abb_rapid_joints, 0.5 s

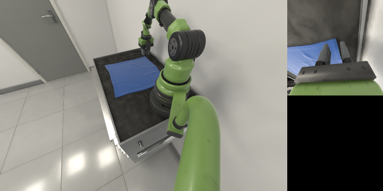R joints 58 75 52 -15 59 -27, 234 -374 44, 4 -4 -100, -74 -67 -1, 30. Camera 24 308 401, 20 -60 -78, -95 -31 0
MoveAbsJ [58.3,74.5,51.9,-14.8,59.3,-27.3], vmax, fine, tool0;
g_MoveTo 30.0;

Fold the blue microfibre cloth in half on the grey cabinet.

MoveAbsJ [58.0,80.3,47.6,-13.9,56.7,-26.0], vmax, fine, tool0;
